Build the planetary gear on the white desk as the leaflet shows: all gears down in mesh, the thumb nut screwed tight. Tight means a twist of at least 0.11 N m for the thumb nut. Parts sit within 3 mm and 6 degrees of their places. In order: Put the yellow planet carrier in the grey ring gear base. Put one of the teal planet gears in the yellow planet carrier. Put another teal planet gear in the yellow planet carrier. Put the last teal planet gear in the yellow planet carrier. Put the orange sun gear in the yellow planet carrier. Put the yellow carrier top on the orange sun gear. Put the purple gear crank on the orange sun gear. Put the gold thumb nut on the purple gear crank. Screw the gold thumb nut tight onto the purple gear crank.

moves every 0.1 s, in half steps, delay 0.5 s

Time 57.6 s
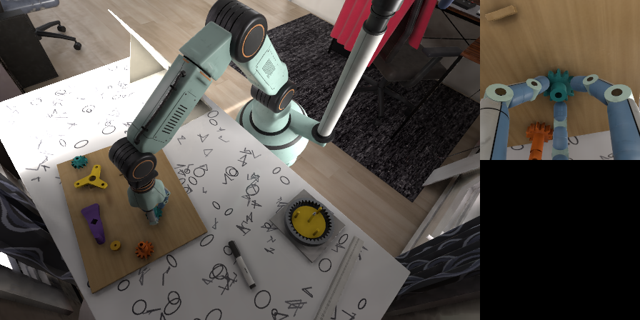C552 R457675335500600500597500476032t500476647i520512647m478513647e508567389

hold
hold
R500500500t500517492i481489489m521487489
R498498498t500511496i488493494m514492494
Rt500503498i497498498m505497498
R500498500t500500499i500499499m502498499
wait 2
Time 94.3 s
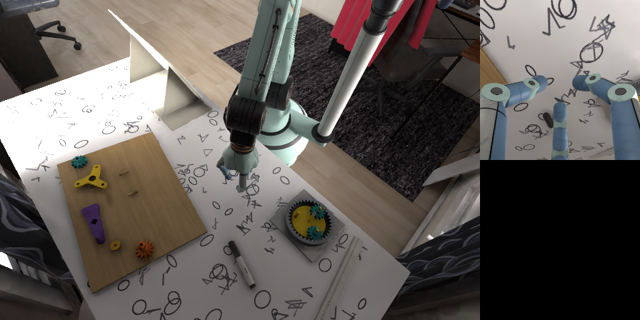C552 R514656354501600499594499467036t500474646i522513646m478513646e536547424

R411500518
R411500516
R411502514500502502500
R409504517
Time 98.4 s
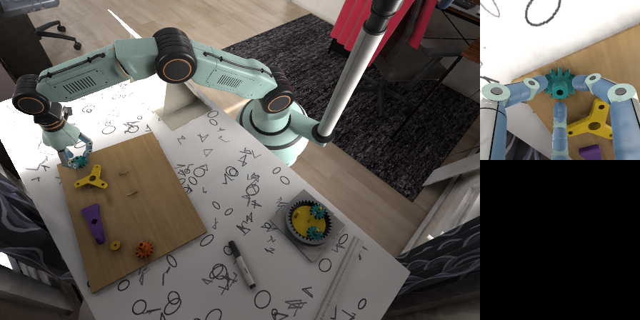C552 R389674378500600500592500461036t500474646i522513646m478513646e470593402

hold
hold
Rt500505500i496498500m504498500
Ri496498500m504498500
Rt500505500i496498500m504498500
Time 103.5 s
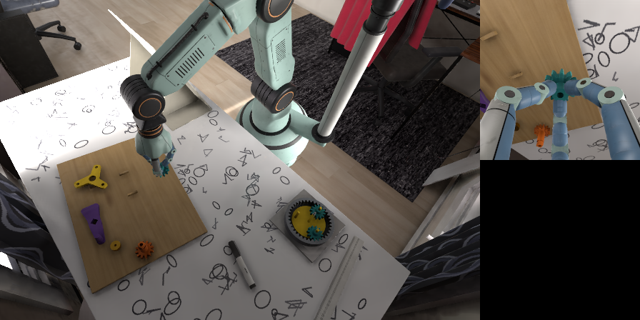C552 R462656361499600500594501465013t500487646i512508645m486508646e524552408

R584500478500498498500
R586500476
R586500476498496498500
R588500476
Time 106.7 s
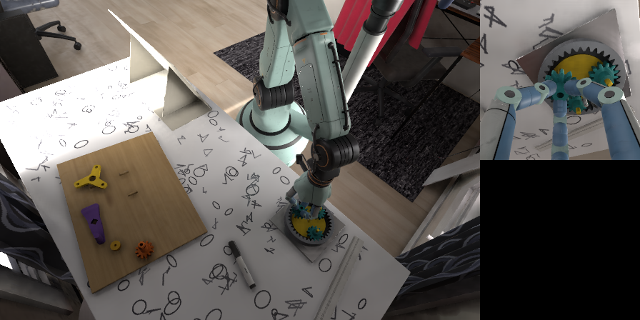C552 R563663336500600497597499477013t500487646i512508645m486508646e537551405

R500508500t499513493
R500508500t499513493
R500510500t499513493
R500510500t499513493i483492491
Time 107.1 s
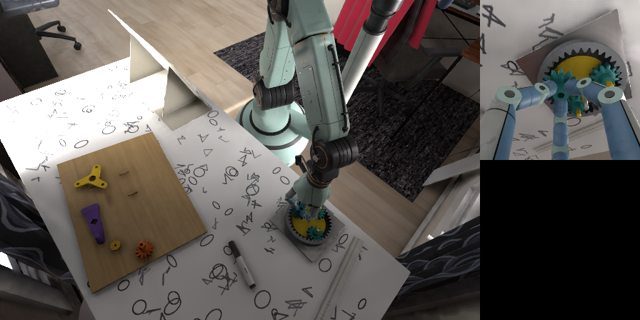C552 R563664336500600497597500477013t500487645i513508645m487509646e537551404

R500508500t499513493
R500508500t499513493
R500508500t499513493
R500508498t499513493i483492490
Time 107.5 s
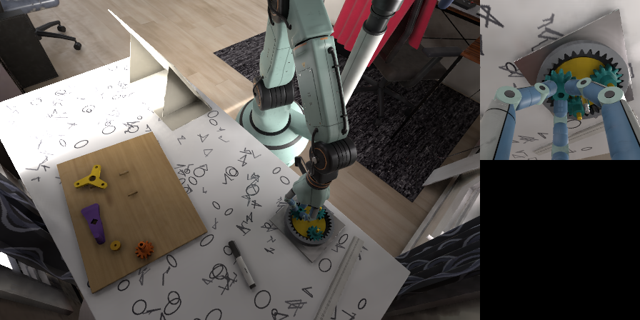C552 R563666336500600497597500477013t500487645i513508646m487508646e537551403

R500508498t499513493
R500508500t499513493
R500508500t499513493
R500510500t499513493
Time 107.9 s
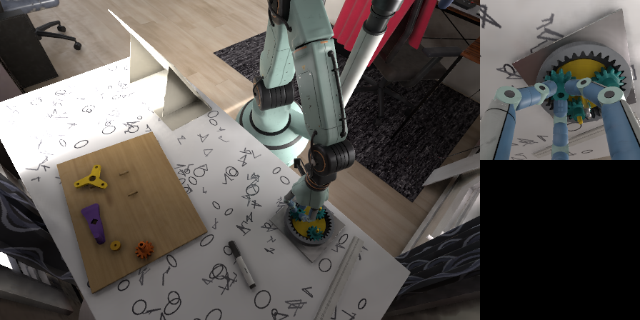C552 R563668336500600497597500477013t500487645i513508646m487508646e537552402

R500510500t499513493
R500500500t499513494
Rt499513494
Rt499513493
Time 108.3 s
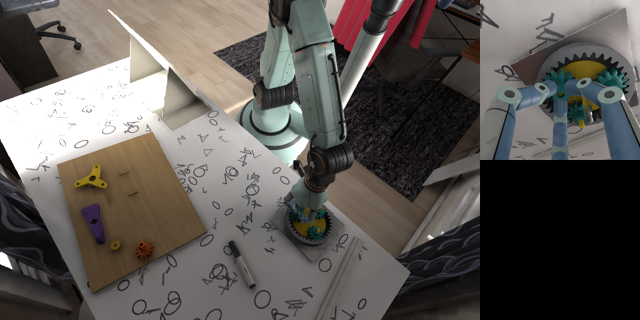C552 R563669336500600497597500477013t500487645i513508646m487508646e538552401

Rt499513493i484492491
Rt499513493
Rt499513493m521488486
Rt499513493
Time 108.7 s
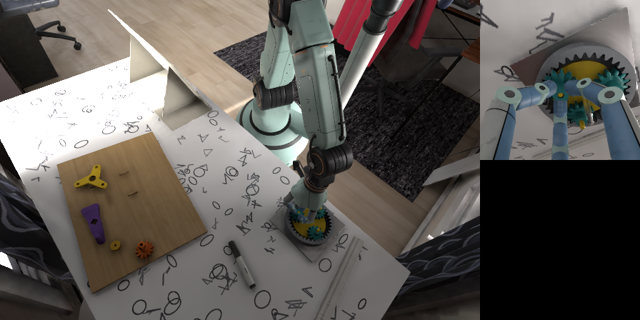C552 R563670336500600497597500477013t500487645i512508645m486508646e538552400

R500500502500502500500t499513493
R500502502500504500500t499513493
R500502500500506500500t499513493
R500502500500506500500t499513493
R500502500500506500500t499513493
Rt499513493
R500502502500504500500t499513493
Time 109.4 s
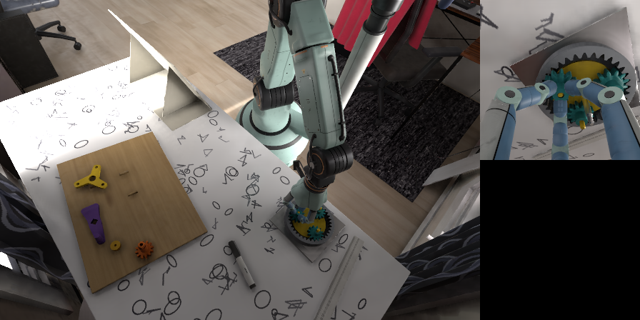C552 R563670336500600497597500476013t500487645i512508646m487508646e538552401

Rt499513493
R500500500500502500500t498513493
Rt498513493
R500502500t498513493
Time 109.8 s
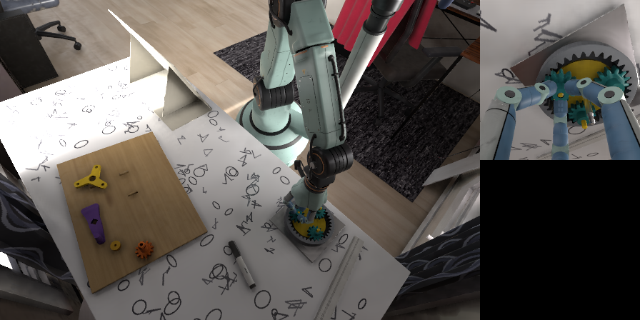C552 R563670336499600497596500472013t500487645i513508646m487508646e538552400

R500502500t498513493
Rt498513493
Rt498513493
Rt498513493
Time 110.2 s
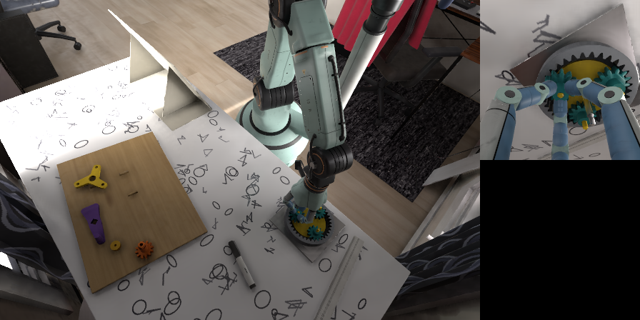C552 R563670336499600497596500471013t500487645i513508646m487508646e538552400

Rt498513493
Rt498513493
R500504500t498513493
R500506500t498513493i484493491
R500508500t498513493
R500508500t498513493
R500508500t498513493
R500508500t498513494
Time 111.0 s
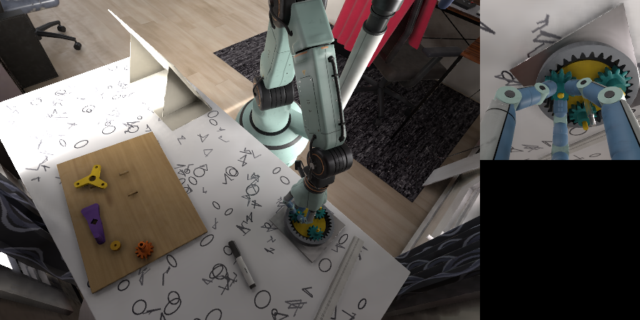C552 R563671336499600497596500471013t500487645i513508646m487508646e538552400

Rt498513494
R500500500t498513493
Rt498513493
Rt498513493
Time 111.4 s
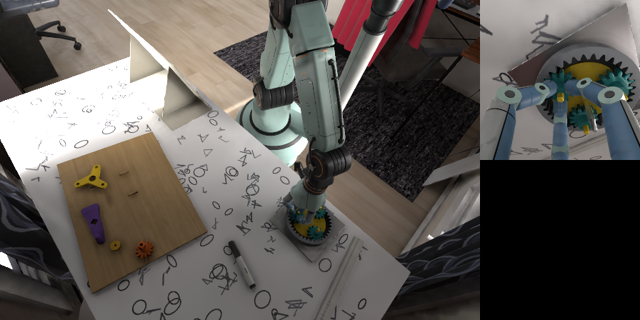C552 R563672336499600497596500471013t500487645i512508646m487508646e538553399

Rt498513493
Rt498513493
Rt498513493
Rt499510495i488494494m516491490
Rt500503498i496498498m506497497
Rt500499500i501501500m499500500
Rt500497500i503502500m498501500
Rt500495500i504502500m496502500
Rt500492500i506503500m494503500
Rm495502500
Rt500496501i503501501m498501501
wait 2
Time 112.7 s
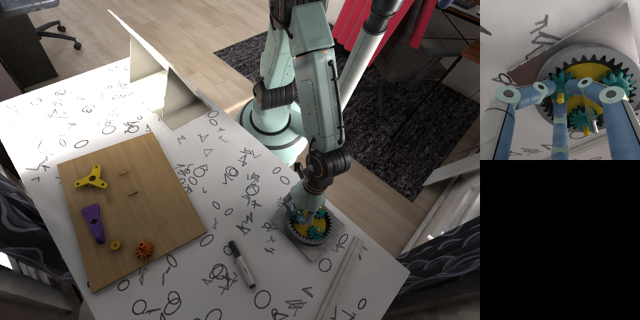C552 R563673336499600497596500471017t500485646i514509646m485509646e538553399

hold
hold
R500486500t500499500i502501500m499500500
R500468500t500497500i504502500m497502500
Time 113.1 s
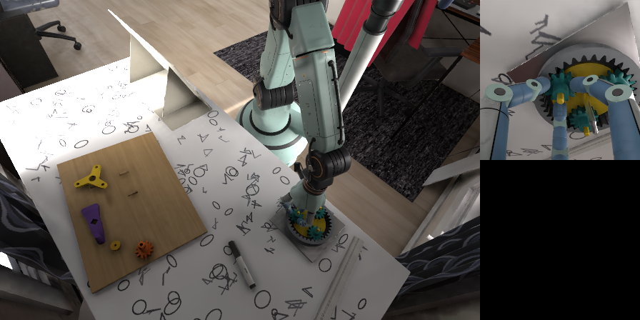C552 R563673336499600497596500471030t500477647i520511646m480512647e538553399

R498450500i503502500
R492440499t500497500i503501500
R475444494500498500500i501501500
R457458490500496500500
R436478484502494500500
R424492479502492502500
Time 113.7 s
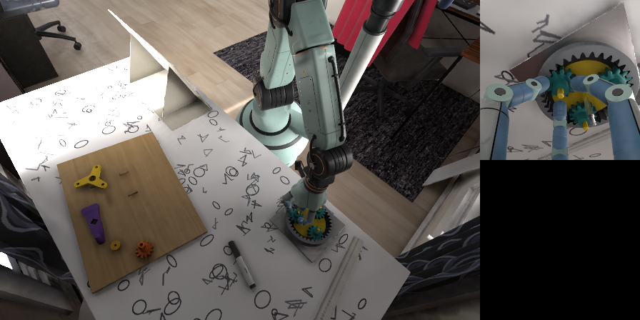C552 R563669336499600497596500471032t500476647i521512647m479512647e538552401

R415500476502492502500
R413500476500492502500
R414500478500492500500
R414500480500492502500
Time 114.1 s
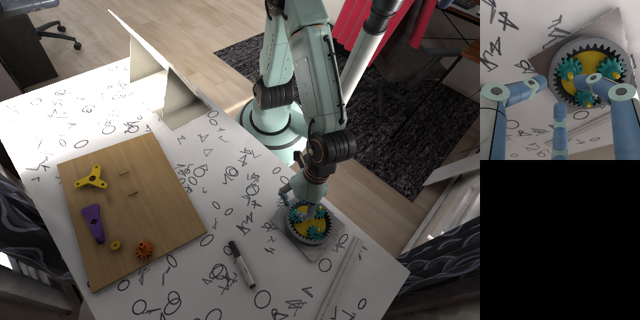C552 R558658335500600496596499472037t500473647i523514647m477513647e535550408

R414500478500492502500
R416500478500492502500
R416500480500492502500
R414500480500492502500
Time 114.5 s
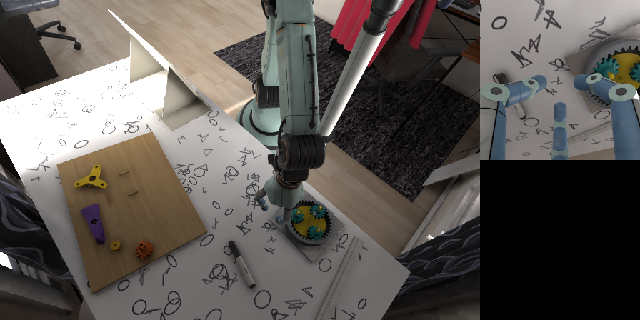C552 R540657330500600498597500478037t500473647i523514647m477513647e534551406

R410500478500492502500
R407500477500492502500
R412502478500492502500
R416502478500492502500
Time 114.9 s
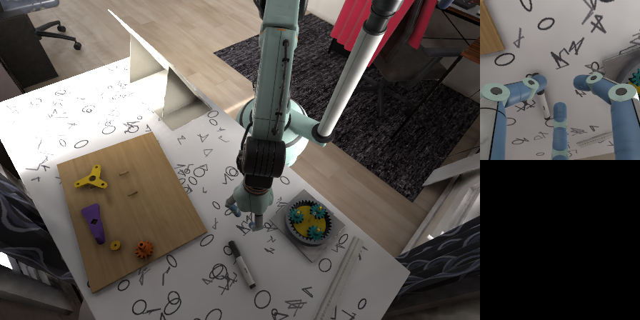C552 R521657325500600498599499484037t500473647i523514647m477513647e531552402

R414502478500492502500
R414502478500492500500
R414502478500492500500
R414502478500492502500
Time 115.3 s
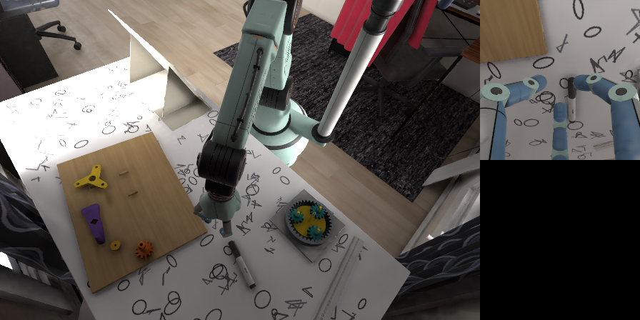C552 R502657320500600498599500490037t500473647i523514647m477513647e527556396

R414502480500492502500
R416504480500492502500
R426512483500494502500
R442522485500496502500
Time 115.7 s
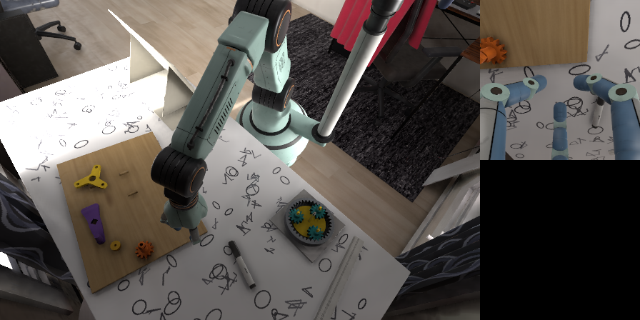C552 R483657316501600499600499496037t500473647i523514647m477513647e519562388

R463528491
R482530496
R494520499500500500500
R498506500
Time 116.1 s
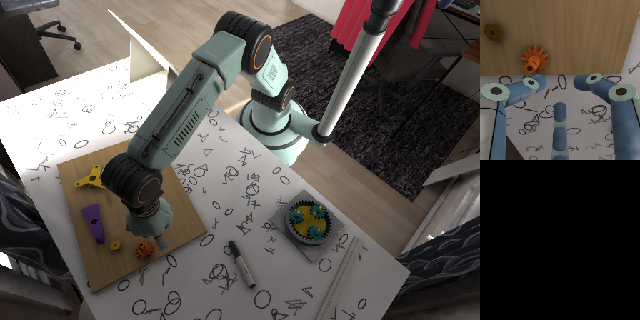C552 R464658311501600500600499503037t500473647i523514647m477513647e510571381

hold
hold
R500510500
R500518500
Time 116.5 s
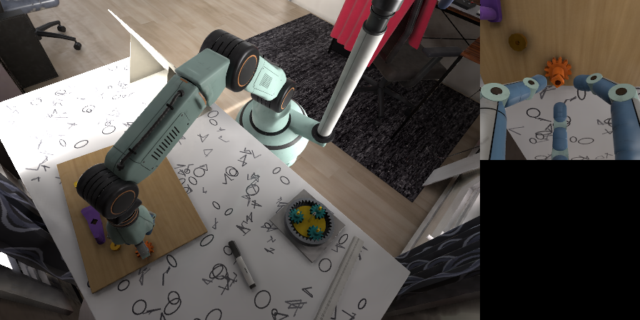C552 R456663309500600500600500504037t500473647i523514647m477513647e505578377

R500522498
R500522498
R500522500
R500520500
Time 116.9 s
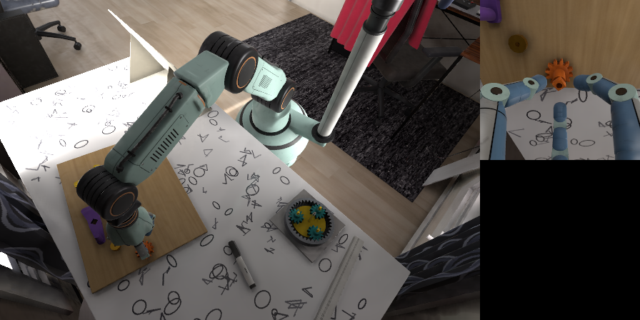C552 R455664309500600500600500505037t500473647i523514647m477513647e505578376

R498518500
R498516500
hold
hold
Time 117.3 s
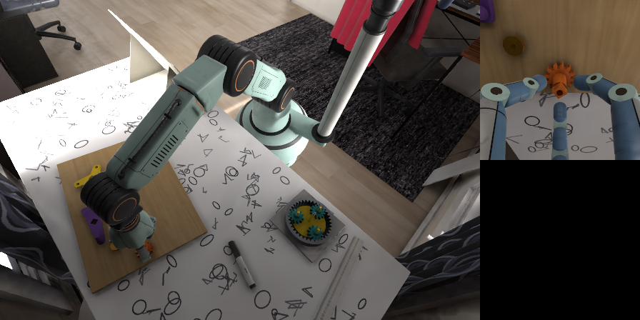C552 R455669308500600500600500505037t500473647i523514647m477513647e504579375

hold
Rt500505500i496497500m505497500
hold
Rt500505500i496497500m505497500
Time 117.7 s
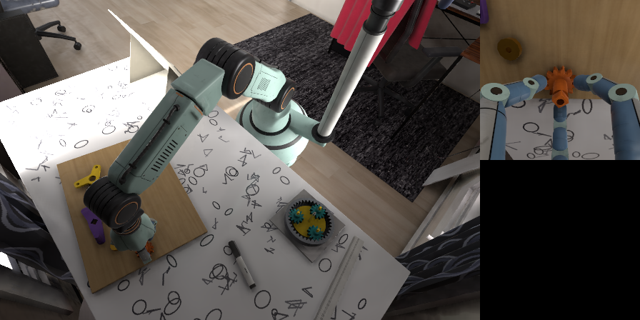C552 R455673309500600500600500505037t500473647i523514647m477513647e503581375

Rt500505500i496497500m506497499
Rt500505500i496498500m505497500
Rt500505500i495498500m505497500
Rt500505500i495498500m505497500
Rt500505500i495497500m505497500
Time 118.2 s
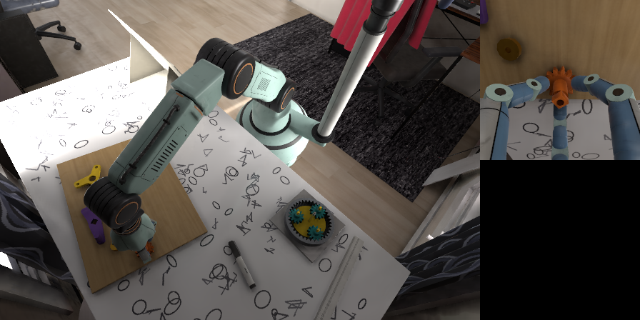C552 R455673309500600500600500505029t500478647i520512647m481511647e503581375

Rt500501500i495497500m501499500
Rt500506497i493495496m508495495
Rt500512494i486491491m516491490
R500502500t500513493m516491490
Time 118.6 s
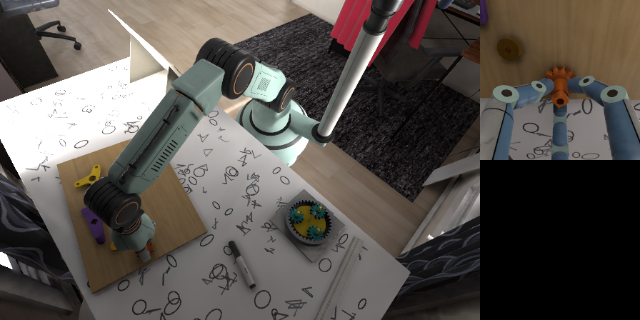C552 R455673309500600500600500505018t500483647i516509647m486508647e503581375

Rm514491491
Ri487493492
Rt500511494
Ri487492492
hold
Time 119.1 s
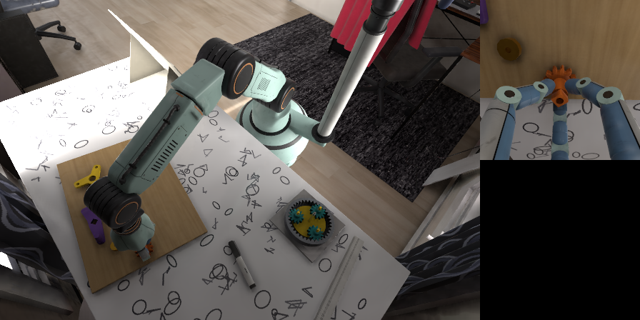C552 R455673309500600500600500505013t500485647i513508647m488507647e503581375

hold
R500494500
R500486500
R502476502
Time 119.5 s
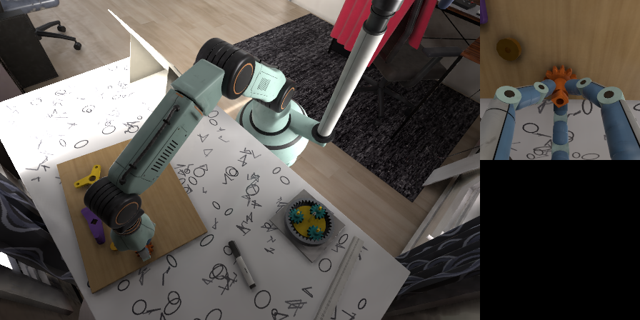C552 R455673309500600500600500505013t500485646i513508646m489507646e503581375

R502470502m513490492
R504466500
R504468498
R502482500
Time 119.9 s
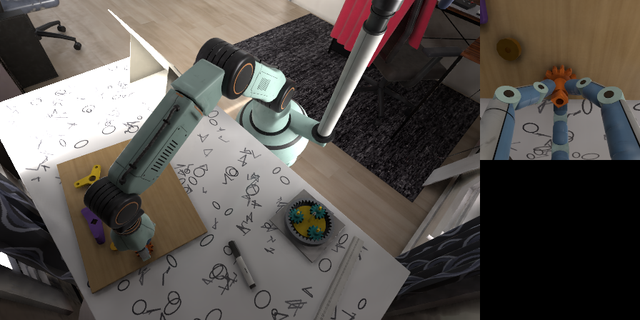C552 R455672309500600500600500505013t500485646i513507646m489507646e503580375

R500494500
hold
hold
R510490503
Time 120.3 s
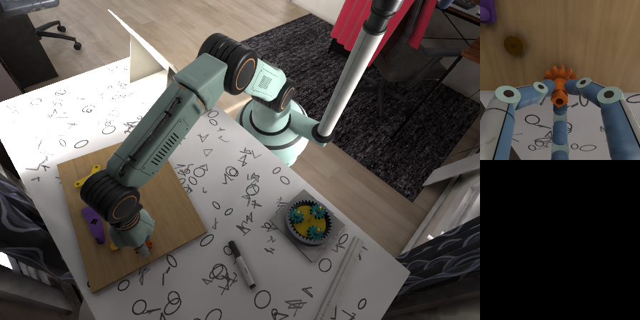C552 R456666309500600500600500505013t500485646i513507646m489507646e504578376

R521476506
R535462509
R547458510500498500500
R561462512500494500500
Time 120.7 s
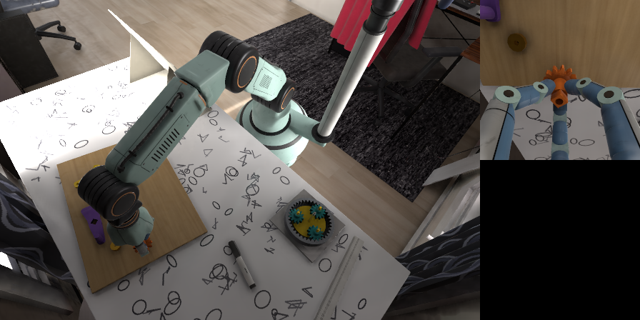C552 R456664309500600500600500505013t500485646i513507646m489507646e505578376

R574472515500490500500
R582484516500486500500
R584492518500484500500t500513494i487491492m513489491
R584498518500484498500t500514493i485490491m515488490
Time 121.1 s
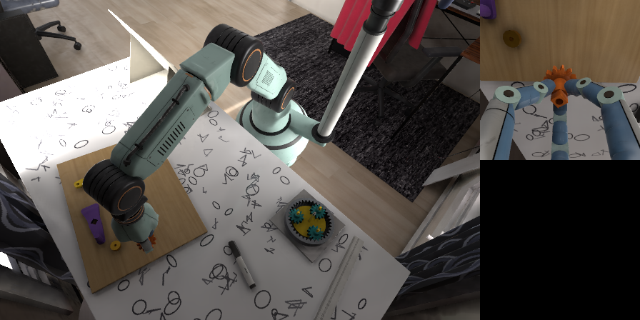C552 R460659310500600500600500504013t500485646i513507646m489507646e508574379

R586498516500484498500t500516492i483489489m517487488
R586496514500484498500t500517491m518487487
R584494516502484500500
R582496516502484500500m518487488
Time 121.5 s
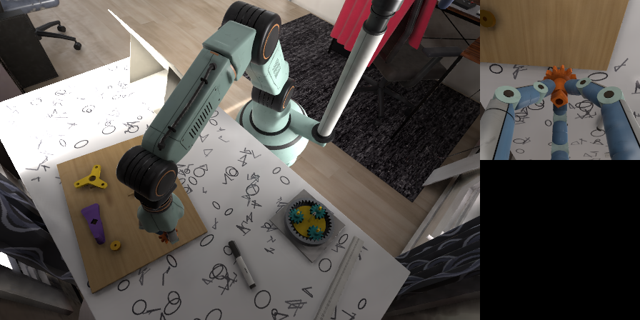C552 R475653313499600499599501511013t500485646i513507646m489507646e517565386

R582498516500484498500
R584500518500482498500
R586500518500482498500
R586498516500484498500
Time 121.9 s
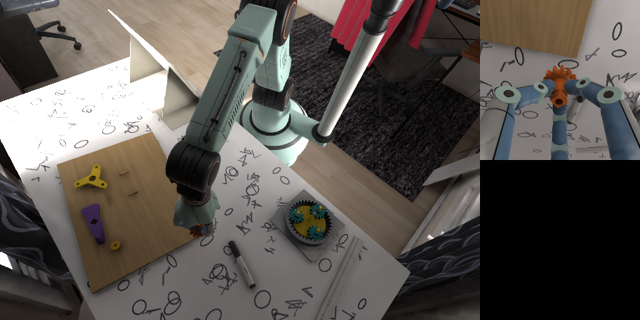C552 R494652317500600499597501524012t500485646i512507646m489506646e524558393

R582498516500484498500
R584498516500484498500
R586498516500484498500
R586496516500484500500
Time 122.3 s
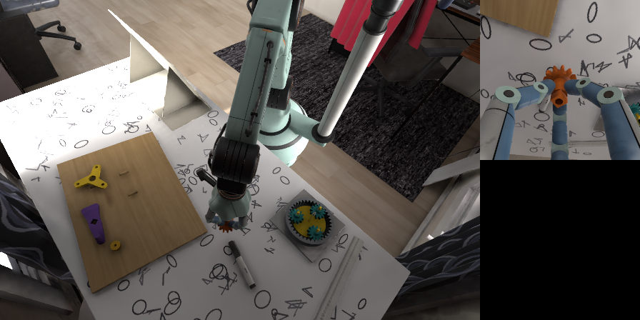C552 R512652321499600499593501536012t500485646i512507646m489506646e530554399

R584496516500484500500
R586498518500484498500
R586498518500484498500
R586498518500484498500
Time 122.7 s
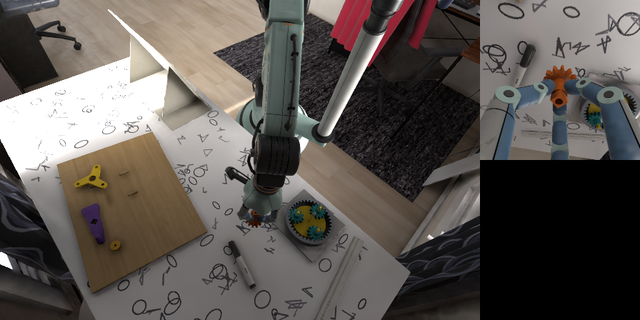C552 R531652324500600499588501547012t500485646i512507646m489506646e533552404

R582498516502484498500
R574502513502484498500
R565510510500488498500
R547518508500494498500
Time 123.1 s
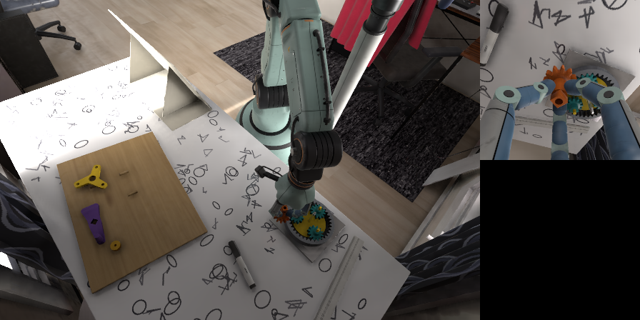C552 R549651328499600498582502557012t500485646i512507646m489506646e535550406

R529520505i484488489m517487488
R514512503
hold
hold
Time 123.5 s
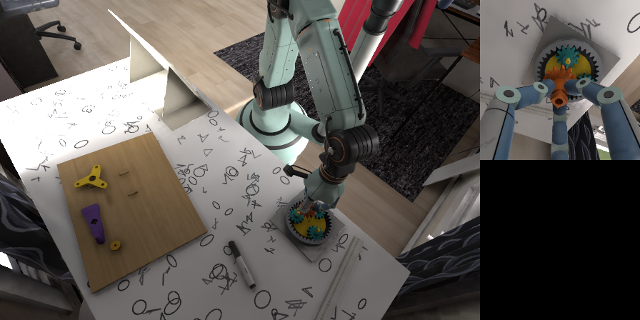C552 R567651332500600498574501567012t500485646i512507646m489506646e537551405

hold
R498502498
R496504500498500502500
R496504500
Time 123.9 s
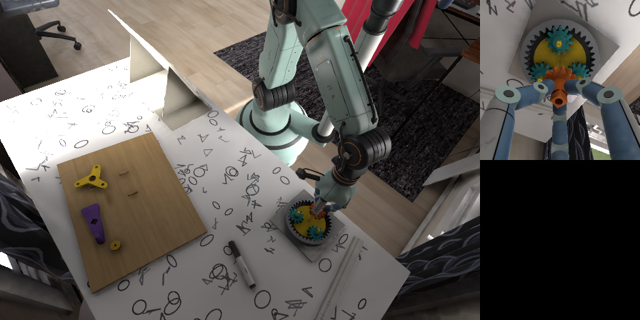C552 R574654333500600498573501569012t500485646i512507646m489506646e539551403

R496504500498500502500
R496506498
R498508500
R498508500
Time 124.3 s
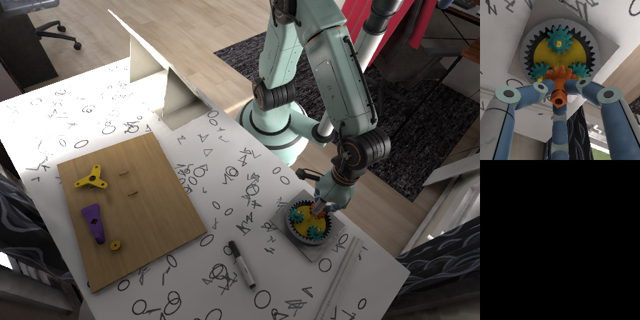C552 R574655333500600498573501569012t500485646i513507646m489506646e539551403

R500508500
R500508500
R500510500
R498510500m516486488
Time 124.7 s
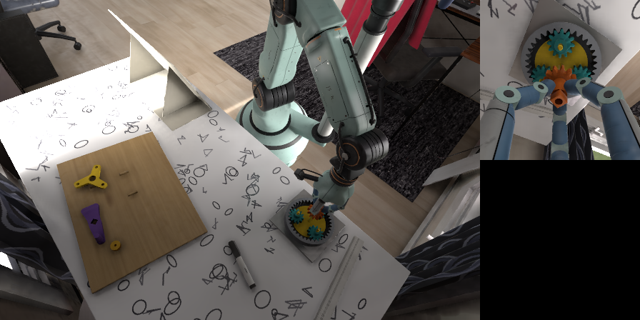C552 R573656333499600497573503569012t500485646i513507646m489506646e539551403

R500508500
R500508500
R500510500
R500510500
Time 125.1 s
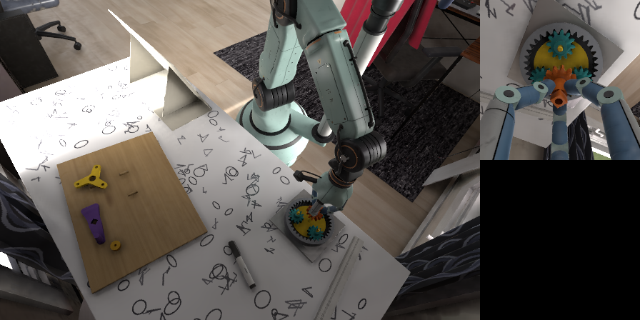C552 R573658333499600497573503569012t500485646i513507646m489506646e539552402

R500510500
R500510502
R500510502
R500510502
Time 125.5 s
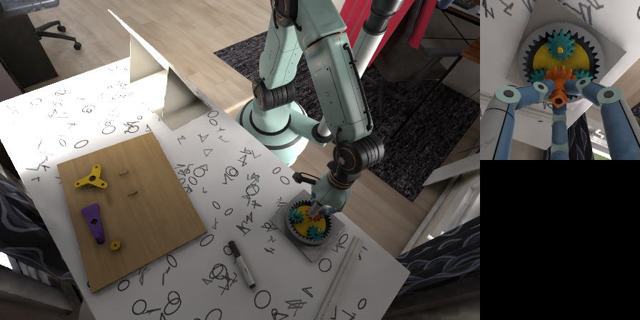C552 R573660333499600497573503569012t500485646i512507646m489506646e540552401

R500512500
R500510500
R498510500
R498510502
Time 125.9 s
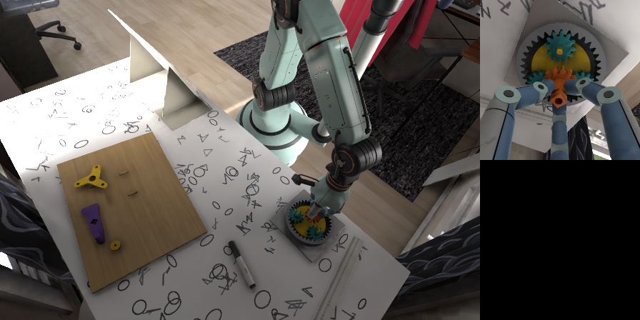C552 R573662333499600497573503569012t500485646i512507646m488506646e540552400

R498510502
R498510500
R500500500i485488490
hold
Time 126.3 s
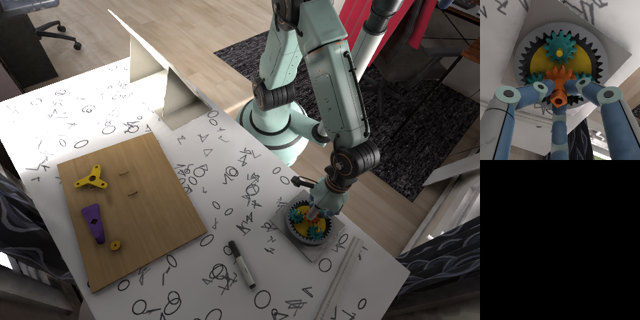C552 R573664333499600497573503569012t500485646i512507646m488506646e540553399

hold
hold
hold
hold
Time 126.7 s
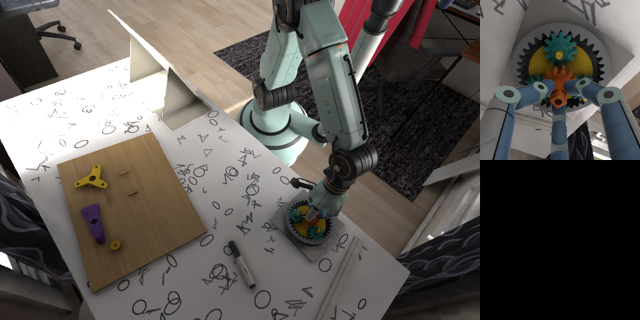C552 R573666333499600497573503569012t500485646i512507645m488505646e541553398

hold
R498500500t499518490i486487490m517487489
R498502500
R500506502500498500500
R500508502500496500500
R498506500
R498506500
R498506500
